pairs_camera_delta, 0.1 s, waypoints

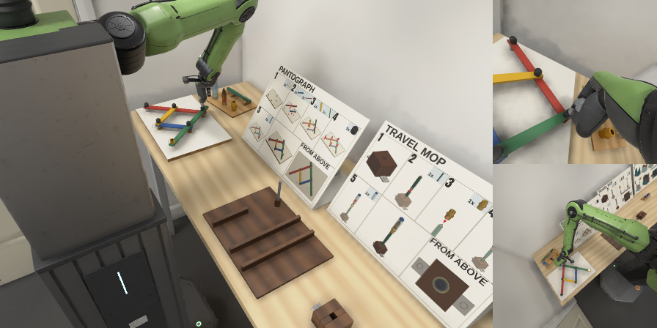R -169 -235 1358, -1 76 65, -27 -62 73, 0, tips 21 44 80, 18 45 123, 6 43 75, -10 41 66. Base. Camera 755, 0 -77 -64

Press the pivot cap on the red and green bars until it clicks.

position x=+0 y=+4 z=+1 rotation rx=-0.5 ry=+0.3 rz=+0.1 thumb thumb_x=+1 thumb_y=+0 thumb_z=+0 index index_x=-3 index_y=+15 index_z=+4 middle middle_x=+0 middle_y=+0 middle_z=+1 ring ring_x=+0 ring_y=+0 ring_z=+0 | base forward=+0 left=+0 turn_left=+0.0
